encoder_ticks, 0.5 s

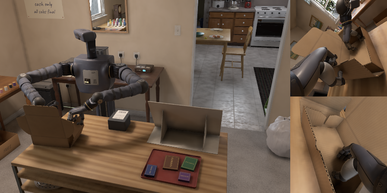R joints 91 36 -102 89 81 -42 16, 612 -93 17, 0 0 -100, 75 66 0, 47, tips 14 14 124, 20 76 125, 4 76 125, -13 77 121, -28 80 110. L joints 88 45 -87 93 102 -35 -33, 623 86 123, 35 -22 -91, -31 89 -33, 7, tips 16 -21 106, 21 -42 64, 7 -44 74, -10 -40 66, -21 -39 60. Torso joints 650. Base. Camera 1845 807 945, -88 -20 -43, -21 98 -3
3082,2461,887,3064,2970,1566,2233,47,14,14,124,20,76,125,4,76,125,-13,77,121,-28,80,110,3046,2556,1056,3100,3212,1653,1672,7,16,-21,106,21,-42,64,7,-44,74,-10,-40,66,-21,-39,60,650,0,0,2048

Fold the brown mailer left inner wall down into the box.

3060,2459,877,3054,2956,1587,2231,32,16,22,124,21,74,125,4,76,125,-13,77,121,-28,80,110,3076,2439,1015,3062,3098,1656,1826,6,17,-21,106,21,-42,64,7,-44,74,-10,-41,66,-21,-39,60,649,0,0,2048
